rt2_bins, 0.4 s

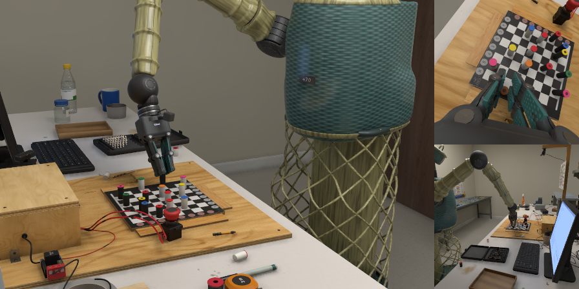R 773 -86 64, 13 48 -87, 97 -26 0, 16. Camera 1755 967 562, -72 -63 -29, -66 75 1

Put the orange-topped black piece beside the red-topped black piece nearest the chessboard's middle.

0 137 131 160 128 128 124 230
